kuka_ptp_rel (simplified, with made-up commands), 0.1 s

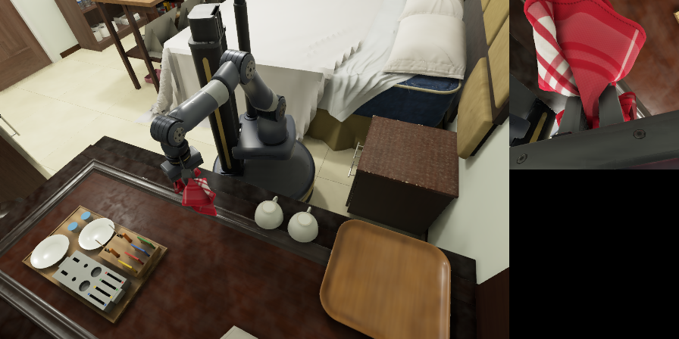R joints 113 40 45 0 94 -72, -160 -505 338, 0 0 -100, -66 -75 0, 11. Torso joints 95. Base. Camera 152 -999 996, -13 64 -75, 99 11 -8

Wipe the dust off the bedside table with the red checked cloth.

PTP_REL {A1 -0.05, A2 -0.04, A3 0.05, A4 -0.03, A5 -0.02, A6 0.04}
GRIP(5.9)
SET_base({forward 13.5, left 2.9, turn_left 0.00})
